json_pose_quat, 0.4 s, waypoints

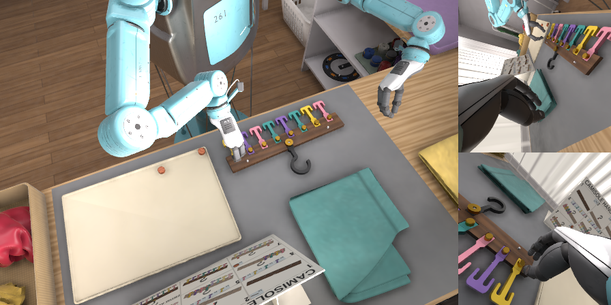R 334 -236 56, 0 0 -100, 89 -46 0, 22, tips 15 28 125, 24 65 126, 6 65 125. L 635 96 147, 44 -26 -86, 34 93 -11, 10, tips 15 -34 124, 21 -59 125, 4 -59 125. Base. Camera 651 -587 880, -34 35 -87, 77 63 -5
{"right": {"position": [0.334, -0.236, 0.056], "rotation": [0.000, 0.855, 0.519, 0.000], "gripper": 0.022, "thumb": [0.015, 0.028, 0.125], "index": [0.024, 0.065, 0.126], "middle": [0.006, 0.065, 0.125]}, "left": {"position": [0.635, 0.096, 0.147], "rotation": [0.246, 0.154, 0.952, -0.095], "gripper": 0.010, "thumb": [0.015, -0.034, 0.124], "index": [0.021, -0.059, 0.125], "middle": [0.004, -0.059, 0.125]}, "base": [0.000, 0.000, 0.000]}

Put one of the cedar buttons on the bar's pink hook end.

{"right": {"position": [0.326, -0.249, 0.069], "rotation": [-0.002, 0.720, 0.694, 0.000], "gripper": 0.021}, "left": {"position": [0.634, 0.096, 0.147]}}
